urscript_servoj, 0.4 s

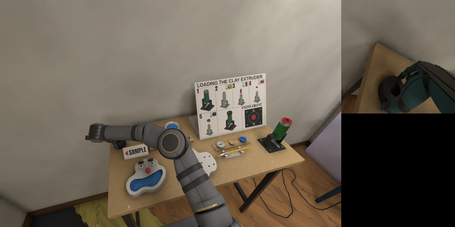R joints -3 68 63 67 -96 81 100, 577 251 16, 0 0 -100, 85 -53 0, 34, tips 13 7 105, 13 70 105, 5 37 61. Torso joints 456. Base. Camera 22 137 638, 74 -20 -64, -27 -96 0
servoj([-0.0532, 1.1861, 1.0989, 1.1656, -1.6708, 1.4053, 1.7477])
rq_move(146)
set_thumb([0.013, 0.007, 0.105])
set_index([0.013, 0.070, 0.105])
set_middle([0.005, 0.037, 0.061])
set_torso([0.456])
set_base([0.000, 0.000, 0.0000])

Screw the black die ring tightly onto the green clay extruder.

servoj([-0.0552, 1.1747, 1.1054, 1.1585, -1.6618, 1.4151, 1.7360])
rq_move(196)
set_thumb([0.014, 0.025, 0.103])
set_index([0.014, 0.052, 0.103])
set_middle([0.005, 0.037, 0.056])
set_base([0.000, 0.000, 0.0001])
